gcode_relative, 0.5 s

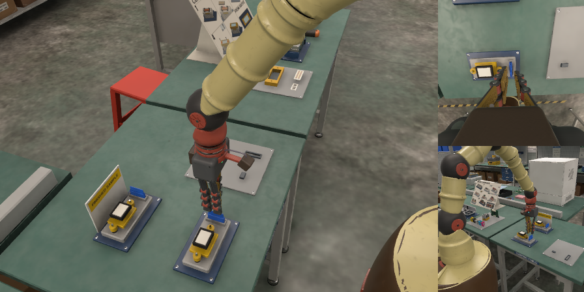R 568 49 104, 1 0 -100, 17 -98 0, 16. Camera 234 501 792, 42 -61 -67, -84 -54 -4

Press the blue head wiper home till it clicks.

G91 G1 X-0.5 Y-1.0 Z10.1 A-0.1 B0.0 C0.0 S56.2
